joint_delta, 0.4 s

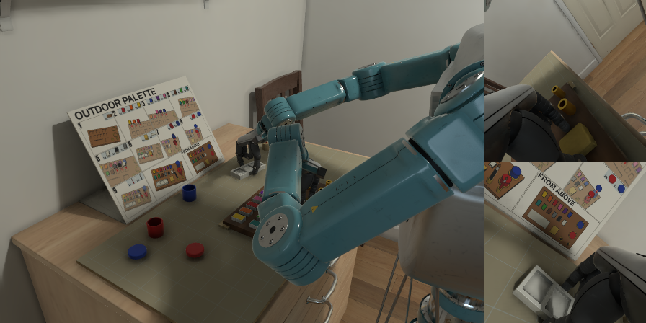R joints 75 18 -89 72 34 -68 81, 619 -110 26, 0 0 -100, 97 -24 0, 26, tips 15 18 125, 15 74 126, 6 44 74. L joints 47 23 -61 107 63 -71 -27, 379 -7 48, 0 0 -100, 2 100 0, 23, tips 15 -21 124, 15 -73 125, 7 -44 64. Torso joints 305. Base. Camera 88 742 554, 49 -75 -45, -84 -55 0

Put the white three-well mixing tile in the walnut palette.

R500501500501500499500484t501519496i502480495m500500497 L531538544489561477480507t500506500i500495500m500501510
